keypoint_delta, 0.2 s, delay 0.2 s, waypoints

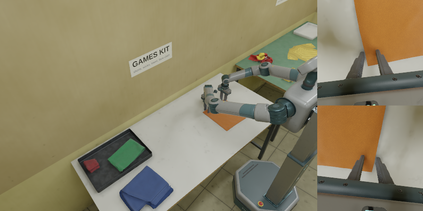R 535 1611 1684, 2 100 -4, -57 5 82, 36. L 362 1610 1564, 3 100 -4, 56 -5 -83, 36. Base. Camera 1625, -4 70 72, 100 6 0

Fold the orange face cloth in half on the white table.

R504501496495501505502500495 L503501496496500505503499495 B500499500
